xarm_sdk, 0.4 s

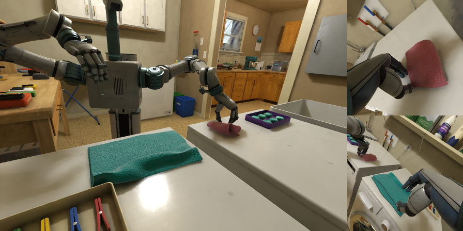R 388 40 203, 8 28 -96, 61 75 27, 36, tips 15 22 122, 21 73 123, 4 73 123, -13 74 120, -28 75 108. L 300 537 17, -5 4 -100, -57 -82 0, 25, tips 15 -28 122, 21 -68 123, 4 -68 123, -12 -68 120, -27 -70 108. Camera 936 249 284, -93 8 -35, 6 100 5
right.set_servo_cartesian([388.4, 40.0, 203.0, 164.4, -6.6, 142.7])
right.set_gripper_position(332)
right.move_thumb(15.3, 21.8, 122.2)
right.move_index(21.2, 73.3, 122.9)
right.move_middle(4.3, 73.1, 122.8)
right.move_ring(-12.6, 73.8, 119.9)
right.move_little(-27.5, 75.4, 107.5)
left.set_servo_cartesian([299.8, 537.2, 17.3, -179.9, 3.5, -34.7])
left.set_gripper_position(228)
left.move_thumb(14.5, -28.1, 122.2)
left.move_index(21.0, -67.9, 123.0)
left.move_middle(4.2, -68.1, 123.0)
left.move_ring(-12.2, -68.2, 119.6)
left.move_little(-27.3, -70.1, 107.9)

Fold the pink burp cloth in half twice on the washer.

right.set_servo_cartesian([388.9, 40.9, 202.8, 164.4, -6.6, 142.7])
right.set_gripper_position(333)
right.move_thumb(15.4, 21.3, 121.7)
right.move_index(21.4, 73.7, 122.7)
right.move_middle(4.0, 73.2, 122.5)
right.move_little(-28.0, 74.9, 107.6)
left.set_servo_cartesian([299.9, 538.5, 14.4, -183.4, 3.4, -34.9])
left.set_gripper_position(86)
left.move_thumb(14.7, -37.0, 121.8)
left.move_index(21.0, -58.9, 122.1)
left.move_middle(4.3, -59.6, 123.0)
left.move_ring(-12.2, -57.9, 119.6)
left.move_little(-27.3, -65.1, 107.9)
